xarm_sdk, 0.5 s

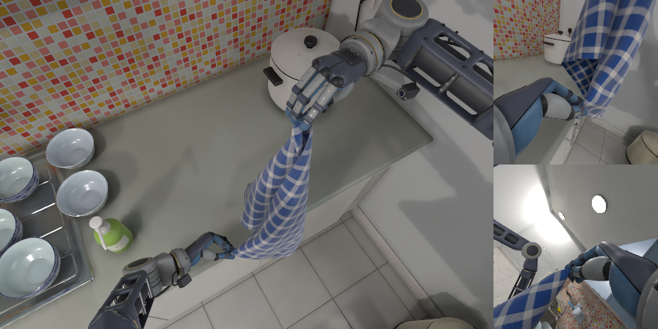R 694 -95 1409, -16 77 -61, -17 59 79, 0, tips 11 39 105, 18 42 105, 3 41 106, -10 39 103. L 683 50 971, -54 -67 -51, -76 65 -6, 0, tips 13 -32 105, 18 -43 106, 4 -40 105, -11 -39 103. Camera 503 102 1759, 42 -23 -88, -49 -87 0
right.set_servo_cartesian([693.5, -95.3, 1408.6, 127.7, 2.3, -166.4])
right.set_gripper_position(0)
right.move_thumb(11.2, 38.9, 104.6)
right.move_index(18.3, 41.6, 105.3)
right.move_middle(2.8, 41.0, 105.7)
right.move_ring(-10.5, 38.6, 102.6)
left.set_servo_cartesian([682.9, 49.7, 971.2, -173.6, -59.3, -136.0])
left.set_gripper_position(0)
left.move_thumb(12.7, -31.5, 105.5)
left.move_index(17.9, -42.5, 105.6)
left.move_middle(3.8, -40.3, 105.1)
left.move_ring(-10.8, -38.5, 102.5)

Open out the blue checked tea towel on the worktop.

right.set_servo_cartesian([718.0, -123.4, 1414.3, 133.4, -2.7, -187.0])
right.move_thumb(20.0, 80.6, 76.0)
right.move_index(14.0, 15.1, 88.9)
right.move_middle(4.6, 27.8, 97.5)
right.move_ring(-10.4, 38.9, 102.6)
left.set_servo_cartesian([708.5, 85.8, 1005.7, -171.1, -52.8, -132.3])
left.move_thumb(19.5, -75.7, 75.9)
left.move_index(14.8, -16.3, 90.6)
left.move_middle(4.4, -28.2, 97.3)
left.move_ring(-10.8, -39.2, 102.5)
